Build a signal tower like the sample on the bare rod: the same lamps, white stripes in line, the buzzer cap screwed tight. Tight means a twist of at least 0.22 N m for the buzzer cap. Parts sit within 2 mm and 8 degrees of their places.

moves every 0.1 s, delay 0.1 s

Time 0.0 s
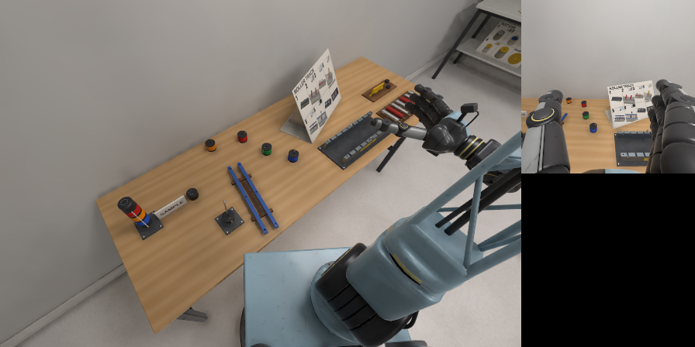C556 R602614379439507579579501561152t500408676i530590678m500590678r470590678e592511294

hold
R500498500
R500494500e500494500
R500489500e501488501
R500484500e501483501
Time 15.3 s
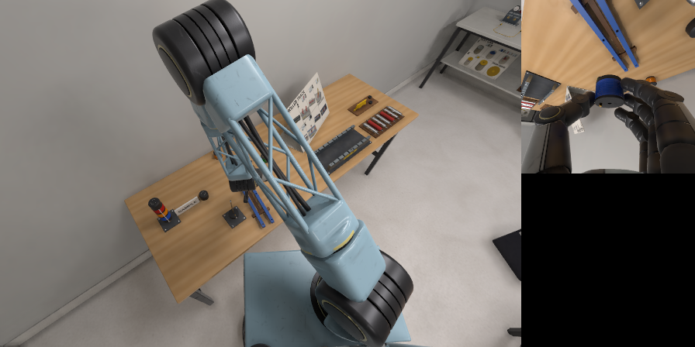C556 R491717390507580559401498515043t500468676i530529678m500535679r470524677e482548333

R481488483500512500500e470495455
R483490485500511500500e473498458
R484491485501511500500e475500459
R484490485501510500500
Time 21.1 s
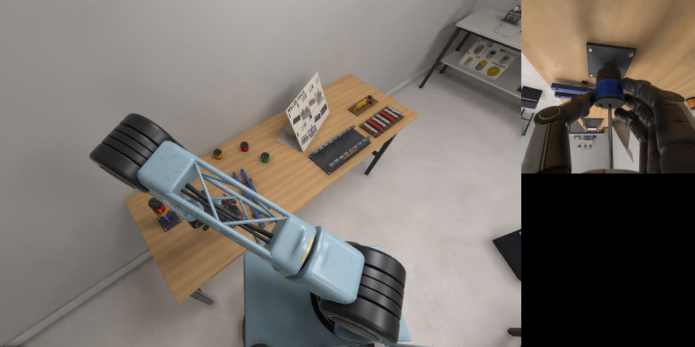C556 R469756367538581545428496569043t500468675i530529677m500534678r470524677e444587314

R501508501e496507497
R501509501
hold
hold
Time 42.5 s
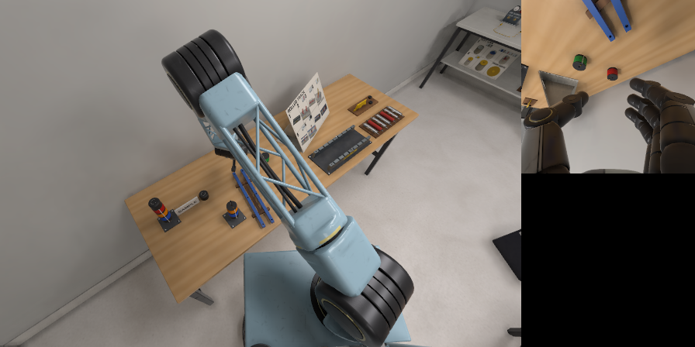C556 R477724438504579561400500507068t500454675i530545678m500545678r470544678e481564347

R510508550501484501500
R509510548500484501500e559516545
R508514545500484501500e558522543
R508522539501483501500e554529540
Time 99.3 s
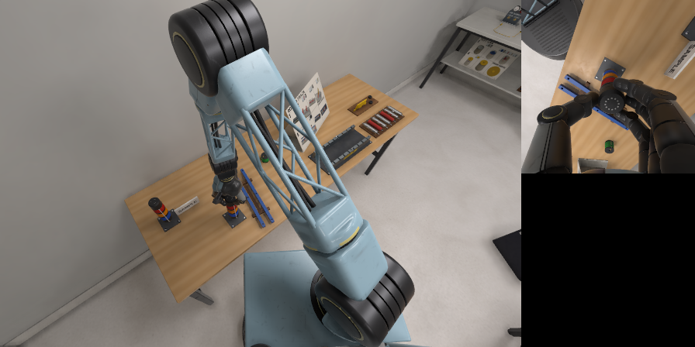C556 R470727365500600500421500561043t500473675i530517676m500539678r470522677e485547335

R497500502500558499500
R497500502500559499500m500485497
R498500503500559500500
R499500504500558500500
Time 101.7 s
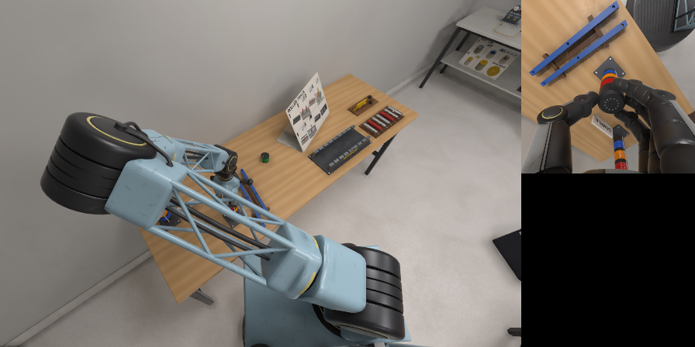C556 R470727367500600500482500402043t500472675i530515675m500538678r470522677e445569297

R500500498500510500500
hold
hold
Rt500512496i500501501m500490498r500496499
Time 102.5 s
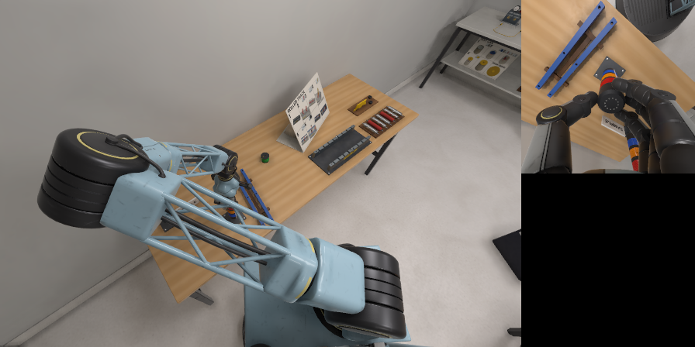C556 R470727367500600500469500405046t500470676i530514674m500539678r470522677e442573293

Rt500500499i500503501m500501500r500502500
Rt500497500i500506501m500504500r500505500
Rt500492500i500517502m500507500r500514500
Rt500487500i500524503m500510500r500518501
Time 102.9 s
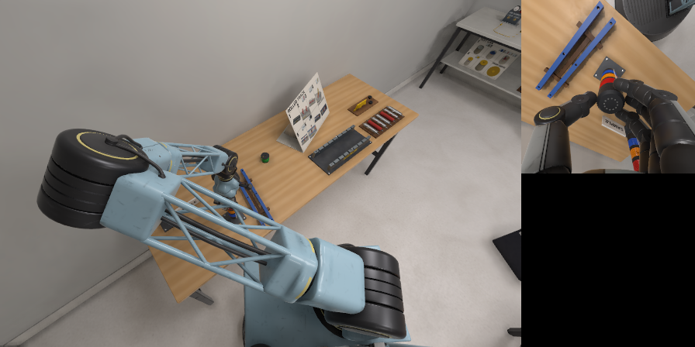C556 R470727367500600500468500405051t500468675i530518675m500542678r470526677e442573293

Rt500488500r500513501
Rt500494501m500504500
Rt500498500m500501500
R501496500t500497500i500505500m500503500r500504500
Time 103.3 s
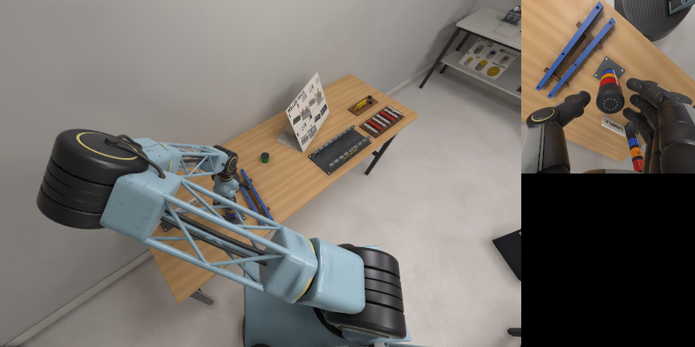C556 R470727367500600500468500405070t500457676i530540678m500550678r470540678e442573293

R501485500t500494500i500508500m500506500r500507500e501494491
R500474500t500491500i500510500m500508500r500509500e499492480
R501466499r500507500e489505464
R502462498m500502500e481521452
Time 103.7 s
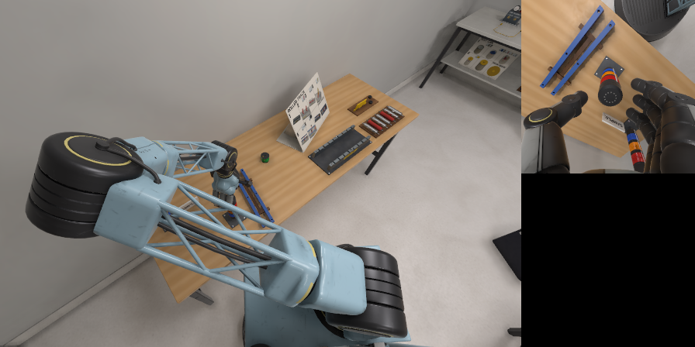C556 R470719367500600500468500405082t500451676i530548678m500556678r470548678e442570289

R506460491m500499500e487513455
R512461484m500498500e500491466
R516469481m500497500
R515481482m500497500
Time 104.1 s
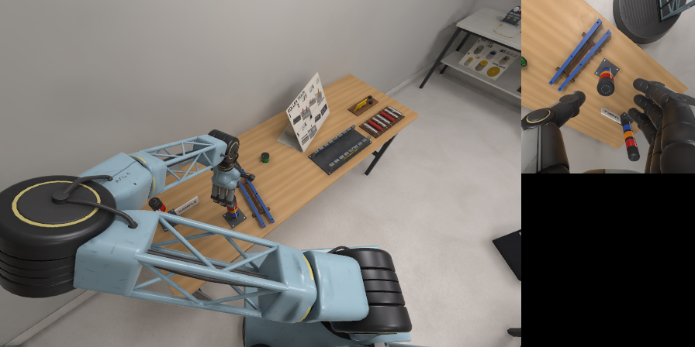C556 R474702361500600500468500405084t500448676i530550678m500556678r470550678e439570270

R509491488m500497500
Rm500497500
Rm500497500
hold
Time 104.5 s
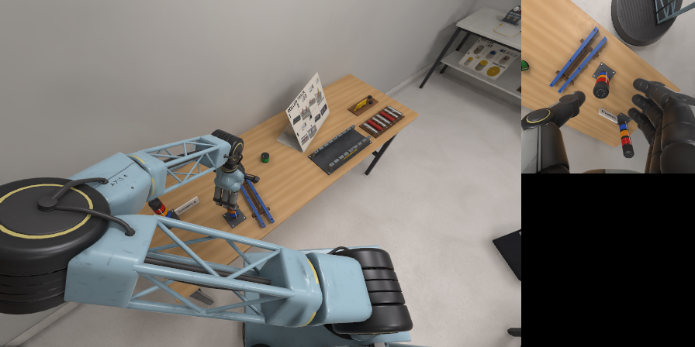C556 R477699358500600500467500405081t500448676i530550678m500552678r470550678e441567267

Rm500498500
hold
hold
hold
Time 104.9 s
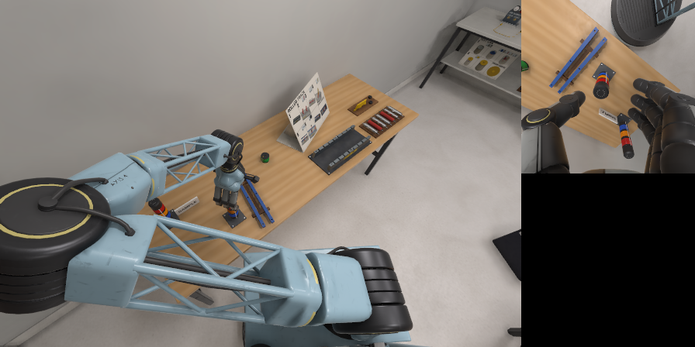C556 R477699358500600500467500405080t500448676i530550678m500551678r470550678e441567267

hold
hold
hold
hold
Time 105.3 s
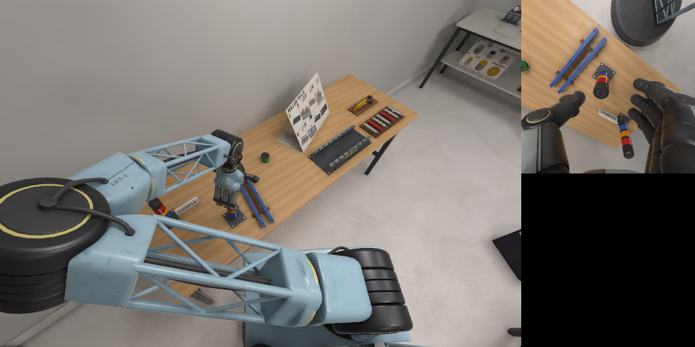C556 R477699358500600500467500405080t500448676i530550678m500551678r470550678e441567267

done
